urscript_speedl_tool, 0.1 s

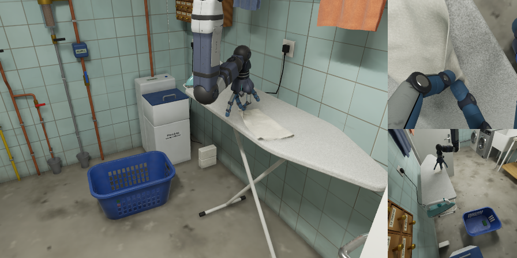R 212 532 1203, 8 99 9, -57 -3 82, 0, tips 0 -6 147, 90 0 145, -1 9 147, -98 0 142. Base. Camera 1466, -1 47 88, 100 2 0

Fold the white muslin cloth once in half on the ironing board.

speedl(in_tool([0.024, 0.019, 0.082, 0.17, 0.37, -0.01]), a=5)
rq_move(255)
set_thumb([0.000, 0.000, 0.000])
set_index([0.000, 0.000, 0.000])
set_middle([0.000, 0.000, 0.000])
set_ring([0.000, 0.000, 0.000])
set_base([0.000, 0.000, 0.00])
